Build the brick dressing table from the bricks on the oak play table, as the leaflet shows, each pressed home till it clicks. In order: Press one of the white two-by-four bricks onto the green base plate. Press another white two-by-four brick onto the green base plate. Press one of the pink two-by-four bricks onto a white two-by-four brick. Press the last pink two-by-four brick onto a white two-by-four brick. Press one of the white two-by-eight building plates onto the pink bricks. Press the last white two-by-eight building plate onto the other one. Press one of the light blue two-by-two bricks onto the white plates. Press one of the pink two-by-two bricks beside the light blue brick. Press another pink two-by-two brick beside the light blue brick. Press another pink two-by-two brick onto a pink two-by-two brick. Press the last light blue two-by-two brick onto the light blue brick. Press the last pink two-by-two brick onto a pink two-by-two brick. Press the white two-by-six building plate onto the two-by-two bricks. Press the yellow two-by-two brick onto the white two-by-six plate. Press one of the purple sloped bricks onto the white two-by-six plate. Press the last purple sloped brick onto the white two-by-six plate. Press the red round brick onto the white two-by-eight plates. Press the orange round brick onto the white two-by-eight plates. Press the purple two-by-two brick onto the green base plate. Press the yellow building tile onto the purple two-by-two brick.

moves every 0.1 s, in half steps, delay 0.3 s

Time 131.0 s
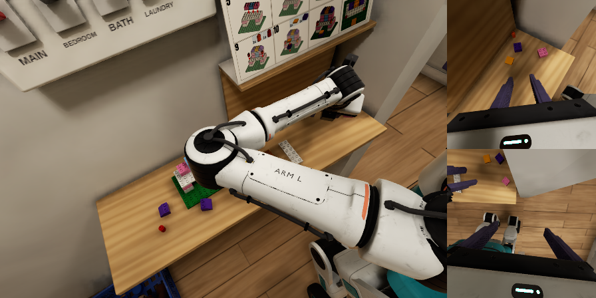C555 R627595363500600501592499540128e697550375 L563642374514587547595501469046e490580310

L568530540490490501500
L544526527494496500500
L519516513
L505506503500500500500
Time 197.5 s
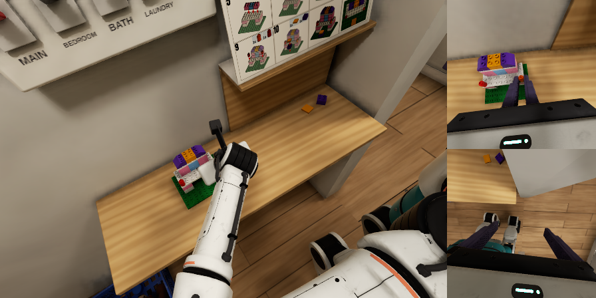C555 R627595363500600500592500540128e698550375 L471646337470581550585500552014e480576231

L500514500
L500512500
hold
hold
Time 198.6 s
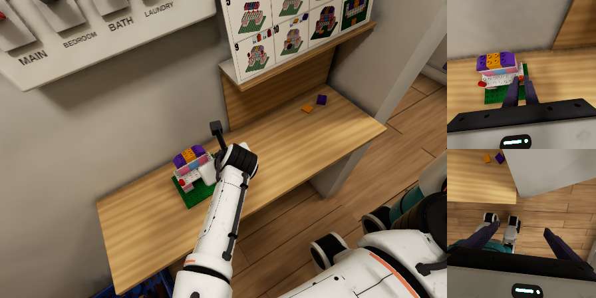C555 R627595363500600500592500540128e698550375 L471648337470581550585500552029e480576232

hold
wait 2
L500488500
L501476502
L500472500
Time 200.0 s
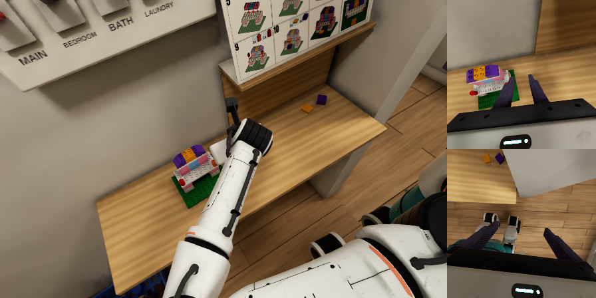C555 R627595363500600501592500540128e698550375 L488638348478583551592500539045e475575247

L609510576499528498500
L609516578499530498500
L607518578501530498500e525506611
L607516577504530499500e534504607
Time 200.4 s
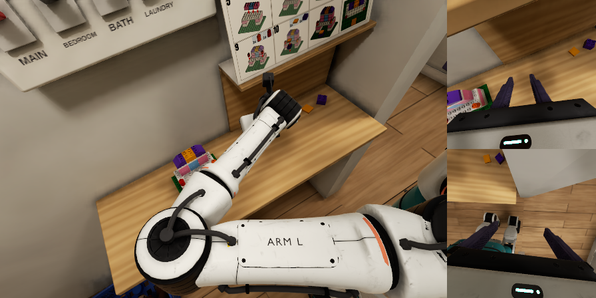C555 R627595363500600501592499540128e698550375 L515639366492584553599500515045e474573272

L609514576504530499500e541506601
L608518574506530498500e547510594
L608520574506528498500
L606524575506528498500
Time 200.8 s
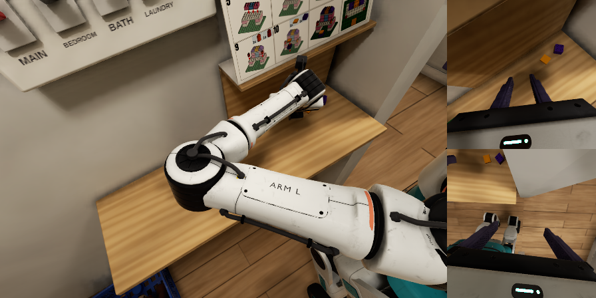C555 R627595363500600501592499540128e698550375 L536643382503584554600500495045e481574297

L602528574508526498500
L576526559508520500500
L545522539506512500500
L518512520e514506512
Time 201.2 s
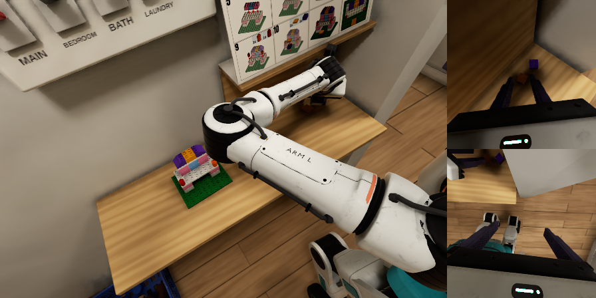C555 R627595363500600501592499540128e698550375 L562649400517582555596499472045e495579316

L502504508
hold
hold
hold
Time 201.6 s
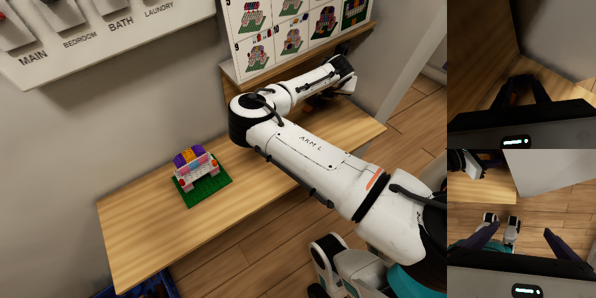C555 R627595363500600501592500540128e698550375 L569652405520581556594500467045e500581320

hold
L502512506
L503522511
L504528513
L503526511
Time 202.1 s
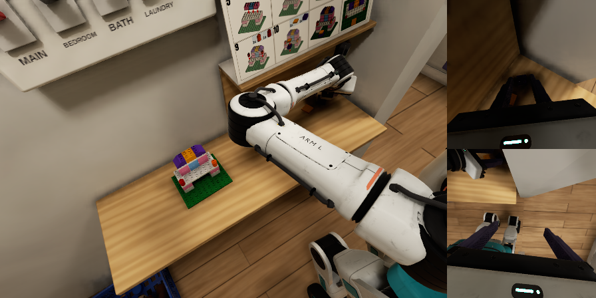C555 R627595363500600500592500540128e698550375 L569652406520580556594500467045e500582320

L502518508
L502510501
L500504500
hold
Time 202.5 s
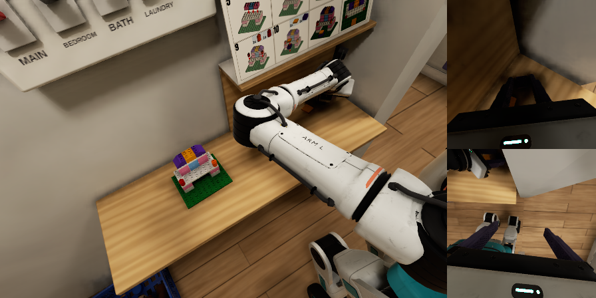C555 R627595363500600500592500540128e698550375 L569658408520581556594500466045e502585322

hold
L500500500500500500460
L500500500500502500460
L500500500500502500460
hold
L501500502500500500465
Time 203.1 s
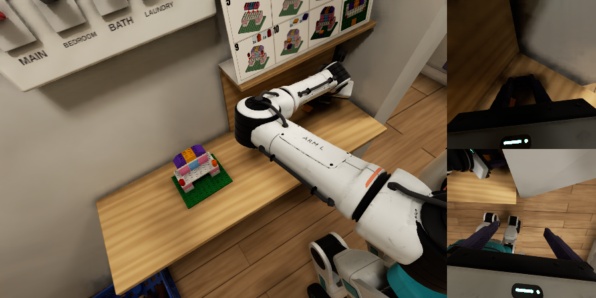C555 R627595363500600500592500540128e698550375 L570658408520580556594500466045e502585322

hold
hold
hold
L499484496
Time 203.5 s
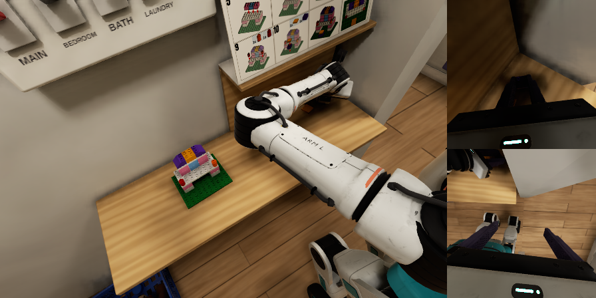C555 R627595363500600500592500540128e698550375 L569659409520581556594500466030e502585322

L493468490500498500500
L475466466498494499500e470474478
L455472440496488499500e452474458
L434480426494484502500e443478444
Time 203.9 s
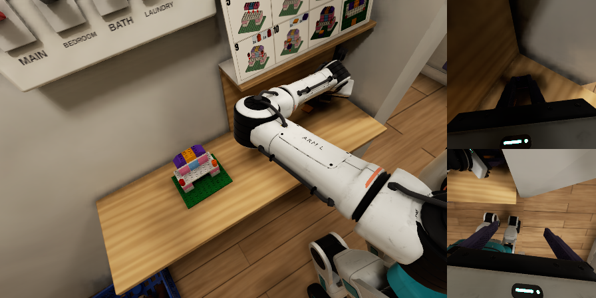C555 R627595363500600500592500540128e698550375 L569655408520580556594500466030e501584321

L421484417494480502500e439484431
L416488415494478500500e441488422
L415488413496478499500e447488416
L415490413496478501500e452488410
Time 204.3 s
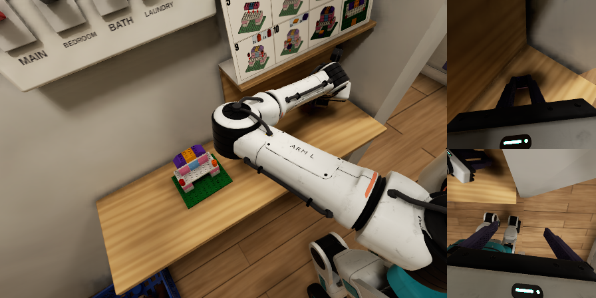C555 R627595363500600500592500540128e698550375 L556650392513582556597500478030e489579309

L411490414496478501500e458490402
L408494415496478501500e463492392
L406498416496476501500
L402502417496476501500
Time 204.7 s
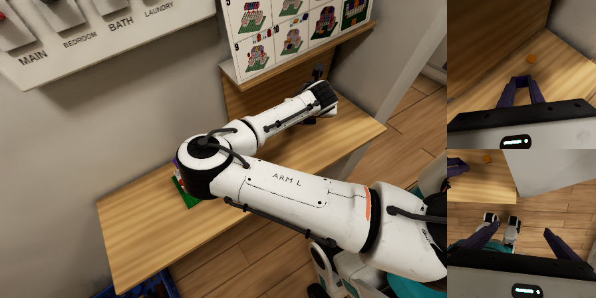C555 R627595363500600500592500540128e698550375 L537647373504583555600499494030e478577288

L399506420498476501500
L402506423499476502500
L407504428499476502500
L406502432501474502500
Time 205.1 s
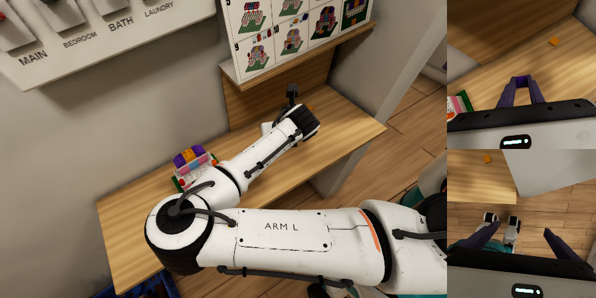C555 R627595363500600500592500540128e698550375 L515647355494584554599499512030e474576261

L401502436502474501500
L397504437502476501500
L394506438502476501500
Re498500501 L394512440503476503500e539502428
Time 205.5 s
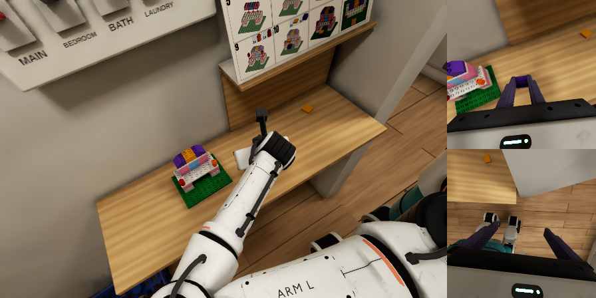C555 R627595363500600500592500540128e698550375 L494647340483583553595500530030e478576236

L402520444503476503500
L423522460505480503500
L447522476502488501500
L472512490
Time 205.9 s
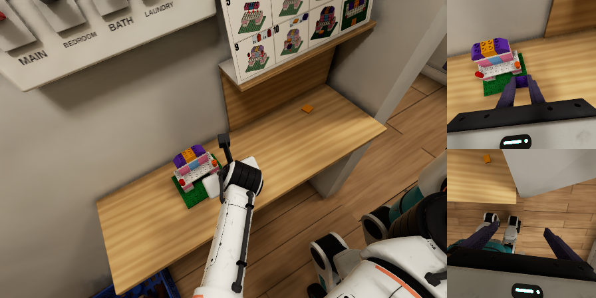C555 R627595363500600500592500540128e698550375 L472650326473582551588500547030e486576220

hold
hold
hold
hold
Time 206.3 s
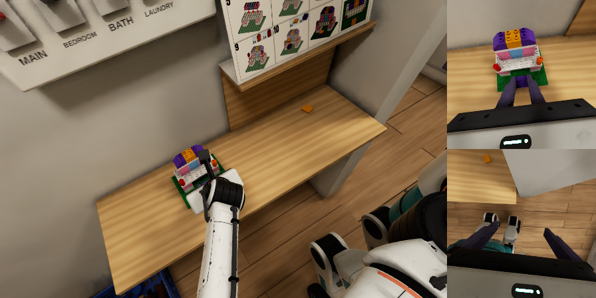C555 R627595363500600500592500540128e698550375 L464653323470581550586500552030e488575218

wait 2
L499508504
L495514506500498500500
L495514504
L498512501
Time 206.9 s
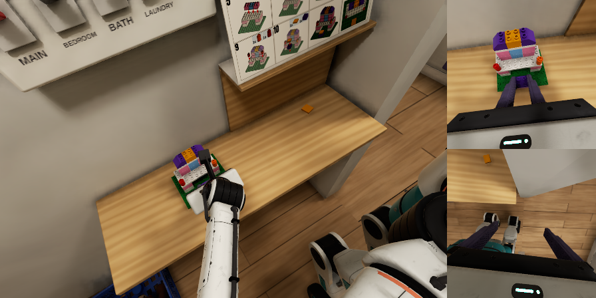C555 R627595363500600501592500540128e698550375 L464654324470581550586500552030e487575218

hold
L499502498
hold
hold
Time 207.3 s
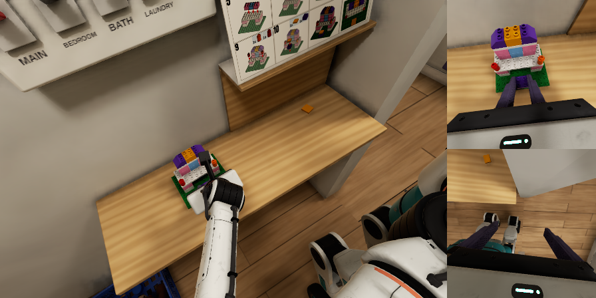C555 R627595363500600501592500540128e698550375 L464656324469581550585500552030e486575220

hold
L498504494
L497504490
hold
L497502497
hold
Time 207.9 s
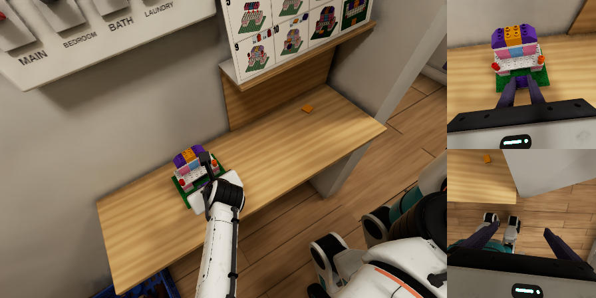C555 R627595363500600500592500540128e698550375 L464656323469581550585500552030e487575219

hold
hold
hold
hold
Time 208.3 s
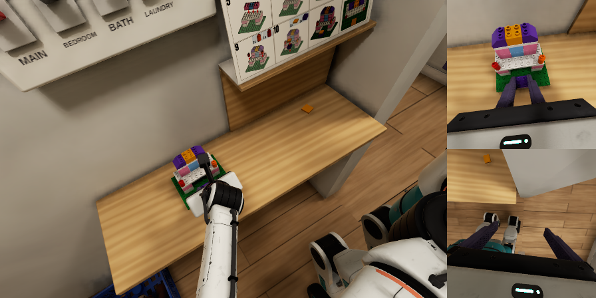C555 R627595363500600500592500540128e698550375 L463656323469581550585500552030e487575219

L498500501
L497500503
hold
L499502502
L500506500
L500514500
L500520500
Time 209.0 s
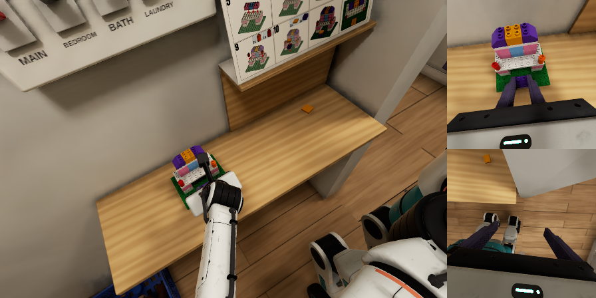C555 R627595363500600500592500540128e698550375 L463656323469581550585500552030e487575219

L502526499498500499500
hold
hold
hold
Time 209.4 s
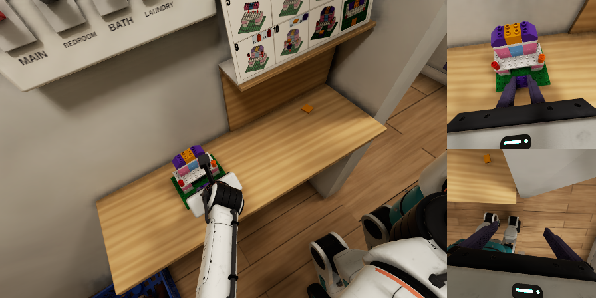C555 R627595363500600501592500540128e698550375 L463657323468580551585501552030e486575219

L501512498
L501504498497500497514
L502502499497500497512
hold
L502502499
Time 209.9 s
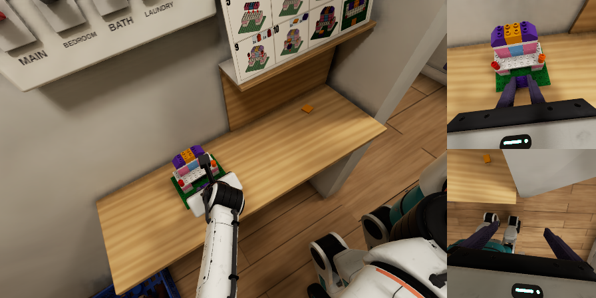C555 R627595363500600500592500539128e698550375 L463657323468580550585501552030e487575219

hold
L500500500500500500500
hold
hold
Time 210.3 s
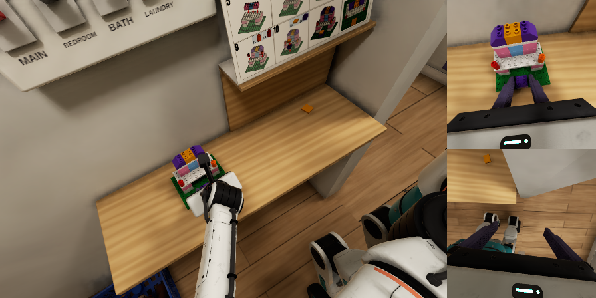C555 R627595363500600500592500540128e698550375 L463657323469581550585500552042e486575220

L500492500
L499482498
L499478498
L504478501500500500503
L529476514500496500500
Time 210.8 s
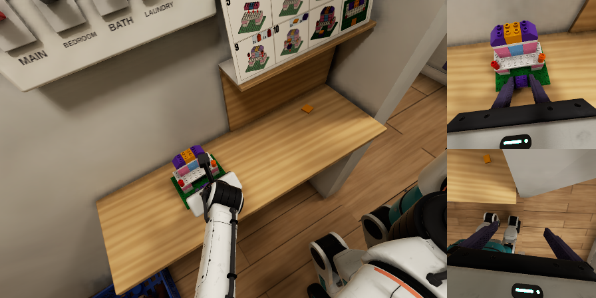C555 R627595363500600500592500540128e698550375 L463656323469581550585500553042e487575219

L561476530501494498500
L583484546501492498500
L596492557499492498500
L603496563499492498500
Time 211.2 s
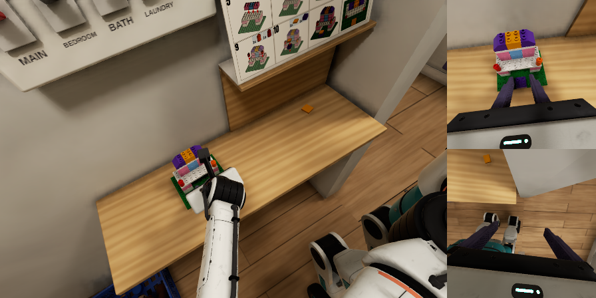C555 R627595363500600501592500540128e698550375 L468651325469581549584500554045e486575220

L601498566499492498500e453504642
L596502569499494496500e468500658
L591502575497494497500e486498669
L594500576497494497500e508502671
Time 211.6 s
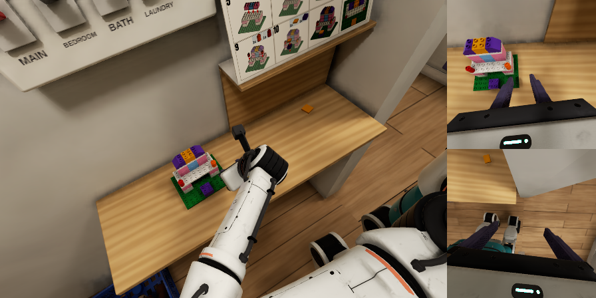C555 R627595363500600501592499540128e698550375 L489649337467582547581499559045e475577246

L598494577497496497500e526502661
L596494577497496497500e544502652
L593496579498496499500e554502636
L590498577498496499500e564504621
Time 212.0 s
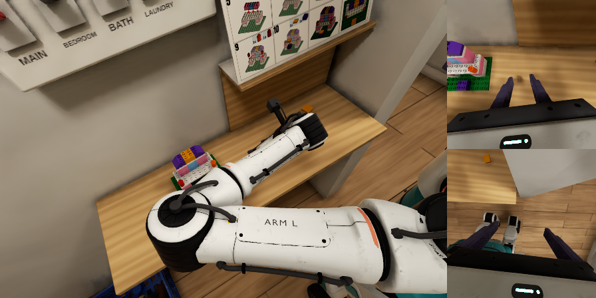C555 R627595363500600501592499540128e698550375 L510649354466583544578498563045e476577283

L588498578497496497500
L583500582497498497500
L579502583497498497500
L580504585497498497500e588504576
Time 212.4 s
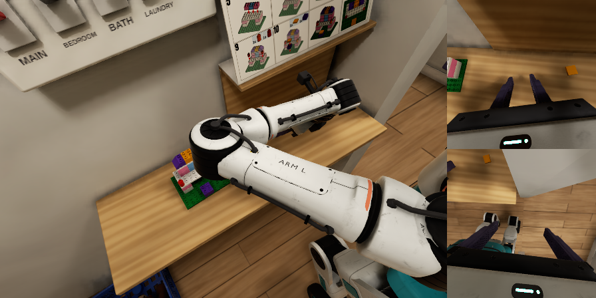C555 R627595363500600501592499540128e698550375 L530648371465585540575499566045e491578311

L579508583497498497500e589504565
L559512564
L535514542501500498500
L515510521
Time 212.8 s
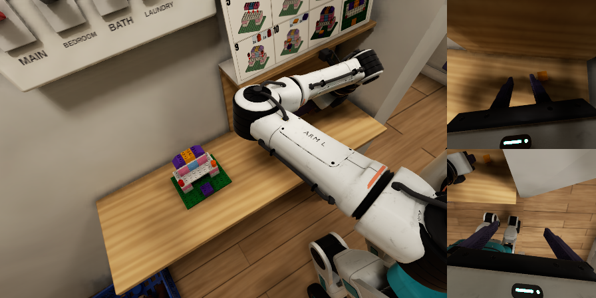C555 R627595363500600501592499539128e697550375 L548649390466587536573500568045e510579328

L502502508
hold
L498500501500500500500
hold
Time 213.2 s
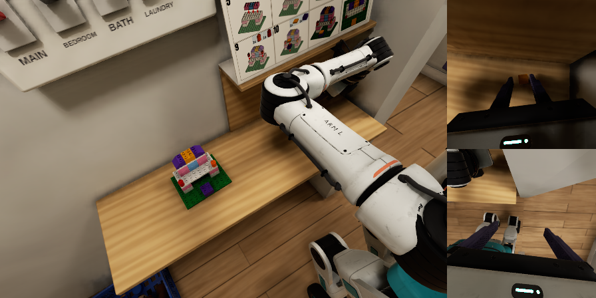C555 R627595363500600500592500540128e698550375 L555651397466587535572500569045e516581331

hold
hold
L499518504
L497534509500502500500
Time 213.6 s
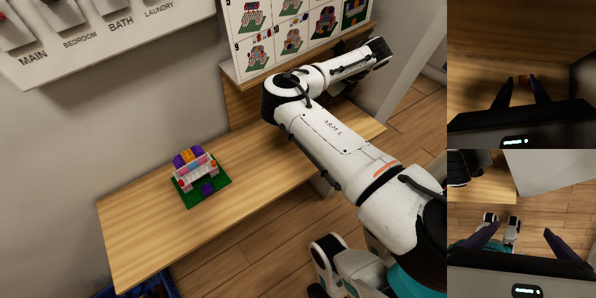C555 R627595363500600500592500540128e698550375 L555651397467587535572500569045e516581331

L493540512
L493536511
L495526506
L497512503
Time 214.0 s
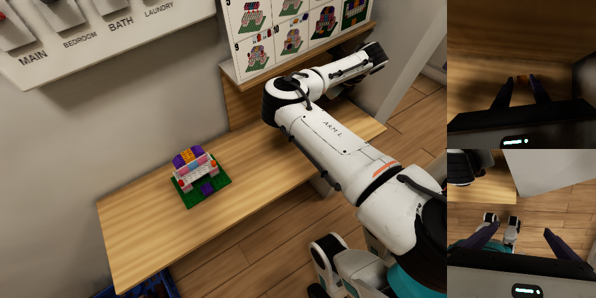C555 R627595363500600500592500540128e698550375 L554657399467587535573500569045e517584331

L499504502
hold
hold
L500500500500500500460
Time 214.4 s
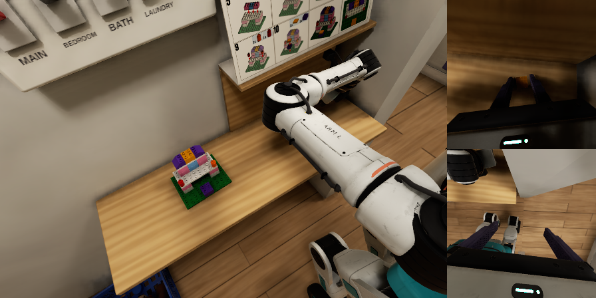C555 R627595363500600500592500540128e698550375 L553660400467587536573500569045e517586331

L500500500500500500460
L500500500500500500460
hold
L500500500500500500469
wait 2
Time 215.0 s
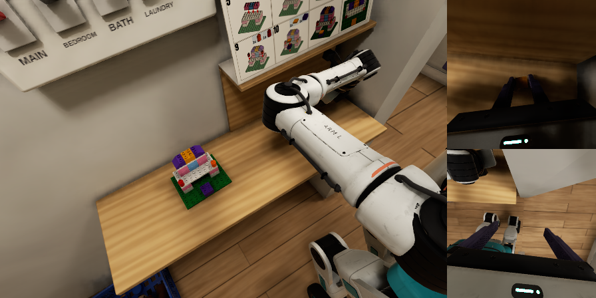C555 R627595363500600500592500540128e698550375 L553661400467587536573500569031e517587331

hold
L503486497
L502472491e491478498
L484464469
L466464441500502500500
L443470423500504500500
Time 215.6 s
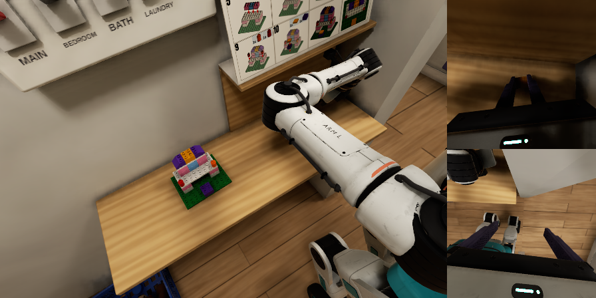C555 R627595363500600500592500540128e698550375 L554658399467587536573499568031e516584331

L425476412498504501500e411478435
L418482410498506501500e409480419
L417488410498506501500e417484410
L417492410498504501500e424486402
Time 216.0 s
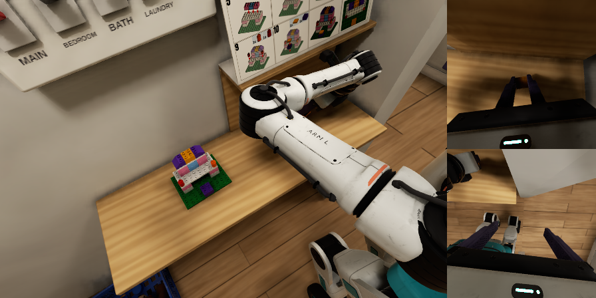C555 R627595363500600500592500540128e698550375 L542651384468587537575499566031e500580320

L417490412498504501500e432486391
L414490415498506501500
L411492418498506501500
L405494422498504501500
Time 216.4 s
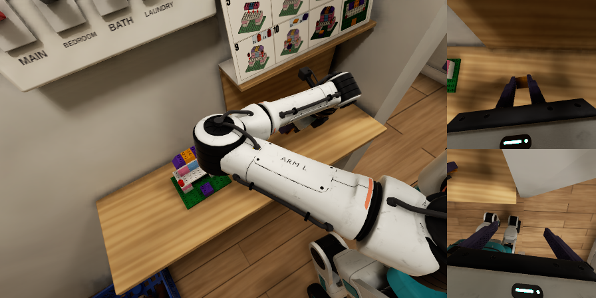C555 R627595363500600500592500539128e698550375 L524648364470587539578499563031e482576298

L402496423498504501500
L400496426498506501500
L401494428500506500500
L403496433501504502500
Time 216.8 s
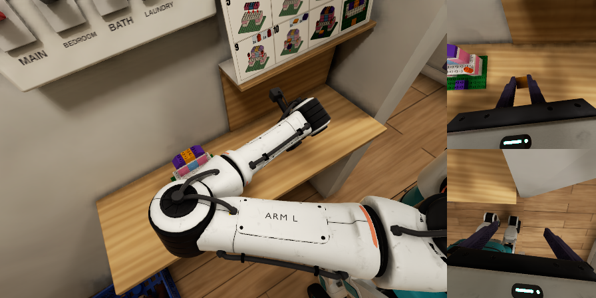C555 R627595363500600500592500540128e698550375 L503646346472587540581499559031e473576264

L400502438499504502500
L395510442499506502500
L398518445500506500500
L422520463
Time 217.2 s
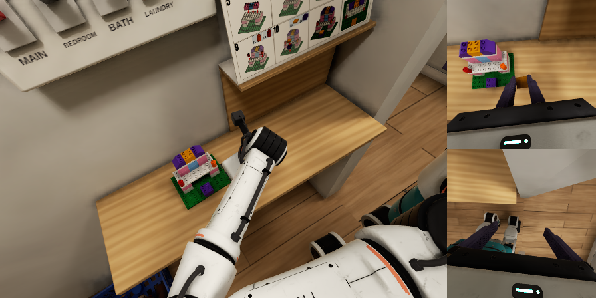C555 R627595363500600500592500540128e698550375 L482646331473587541583500556031e479576233

Re501500502 L452520481501502502500e511506482
L479514492
hold
hold
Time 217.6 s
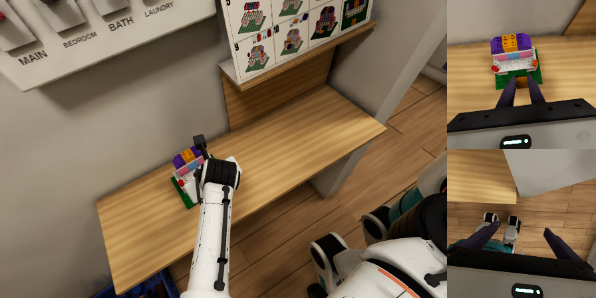C555 R627595363500600500592500540128e698550375 L465650323475587542585499553031e485576221

hold
hold
hold
hold
L497502503
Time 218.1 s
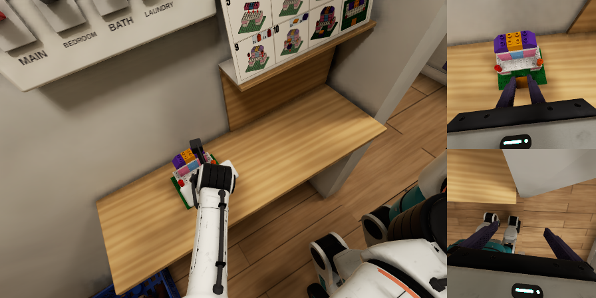C555 R627595363500600500592500540128e697550375 L464651323474587542585500553031e485576221

L493504506500502500500
L495506504
L498508501
L500510500
L498510501
L498506501
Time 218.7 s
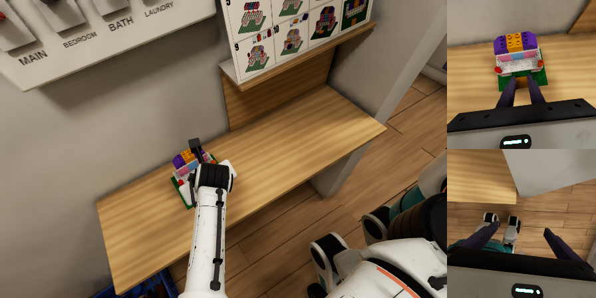C555 R627595363500600500592500540128e697550375 L463652323474587542585500552031e485576222

hold
hold
hold
hold
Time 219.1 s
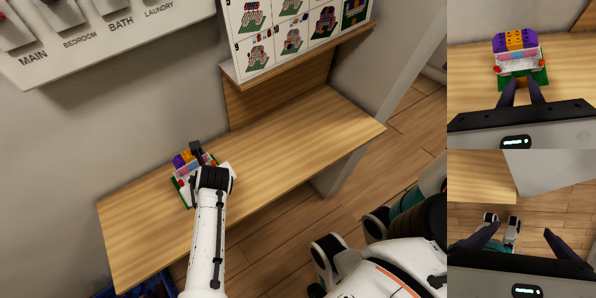C555 R627595363500600500592500540128e697550375 L463653323474587542585500552031e485576222

L502502499
L501502498
hold
hold
L500502500
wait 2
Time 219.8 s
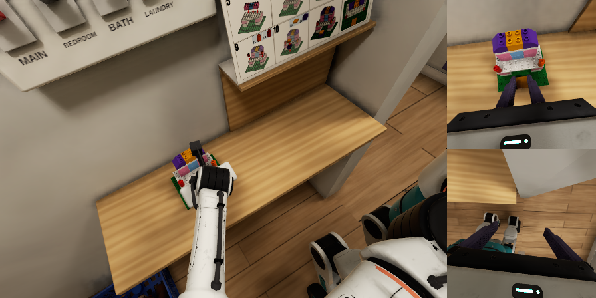C555 R627595363500600500592500540128e697550375 L463653323474587542585500552031e485576222

hold
hold
L501502502
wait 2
L502502501
L502508499
L502516499
L502522499
L502528499
L502526499
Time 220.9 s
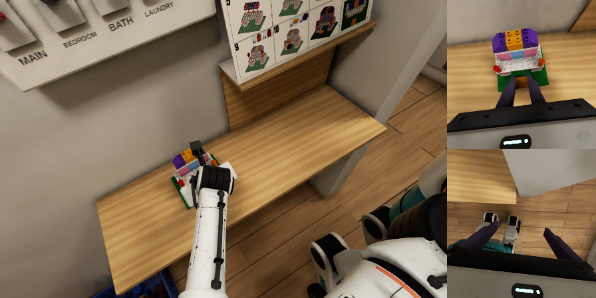C555 R627595363500600501592500540128e697550375 L463654323474587542585500552031e485576222

hold
hold
L502516499
L502508499499500496515
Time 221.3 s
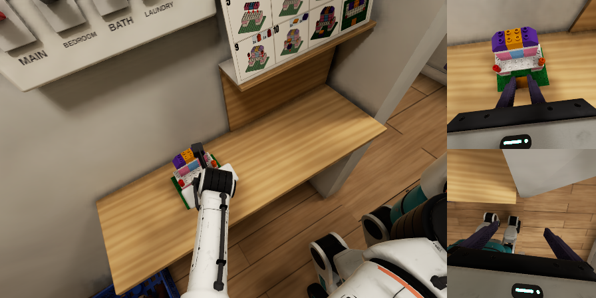C555 R628595363500600501592500540128e697550375 L463654323473586543585501552031e485576222

L502504499499500496512
hold
hold
hold
hold
